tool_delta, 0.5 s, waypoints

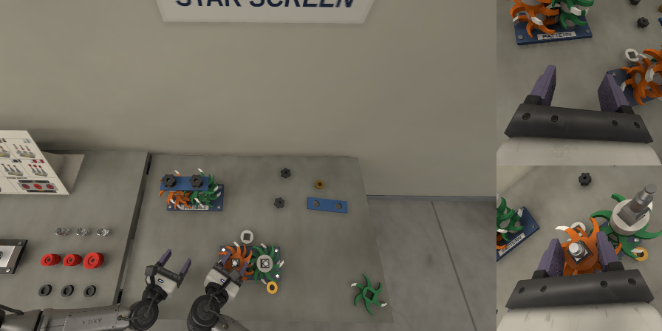R -41 742 -8, 42 58 69, 86 0 -52, 51. L -241 794 2, 34 45 82, 93 0 -38, 67. Base. Head 0 66. Camera 919, 0 91 41, 100 0 0

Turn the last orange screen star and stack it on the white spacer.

R500500500500499500516 L500500500 B500500500 E500500
